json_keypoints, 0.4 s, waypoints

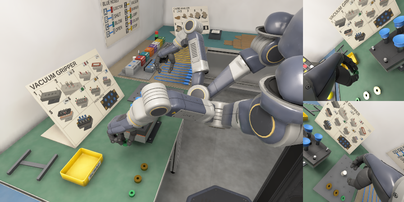R 490 -248 993, 1 0 -100, 98 21 1, 32, tips 15 23 124, 24 70 125, 7 70 126, -10 40 66, -21 39 60. L 467 197 934, 0 0 -100, -100 -2 0, 10, tips 15 -32 124, 24 -56 125, 6 -56 125, -10 -41 60, -21 -40 55. Base. Camera 210 572 1411, 32 -75 -57, -92 -40 0
{"right": {"points": [489.6, -248.3, 1113.2, 464.6, -253.5, 993.1, 515.9, -242.7, 993.3], "thumb": [15.3, 22.9, 124.3], "index": [23.7, 70.3, 125.0], "middle": [6.8, 70.4, 125.6], "ring": [-10.0, 40.0, 65.9], "little": [-21.2, 38.9, 59.9]}, "left": {"points": [466.7, 197.7, 1054.2, 452.1, 197.1, 934.2, 481.9, 197.8, 934.3], "thumb": [14.8, -31.6, 124.3], "index": [23.7, -56.3, 125.3], "middle": [6.1, -56.5, 124.5], "ring": [-10.2, -40.9, 60.4], "little": [-21.0, -39.9, 54.6]}, "base": [0.0, 0.0, 0.000]}

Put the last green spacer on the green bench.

{"right": {"points": [489.9, -247.9, 1113.1, 465.2, -253.2, 992.9, 515.8, -242.6, 993.2], "thumb": [14.6, 23.7, 124.3], "middle": [6.8, 70.5, 125.6], "ring": [-10.0, 40.1, 65.5], "little": [-21.1, 38.8, 59.9]}, "left": {"points": [447.4, 243.8, 1044.2, 437.2, 242.9, 924.3, 457.2, 243.9, 924.2], "thumb": [15.8, -35.3, 122.8], "index": [22.6, -52.4, 124.3], "middle": [5.8, -55.2, 123.9], "ring": [-10.4, -41.2, 60.2], "little": [-20.7, -39.9, 54.7]}, "base": [-0.1, -0.1, 0.000]}
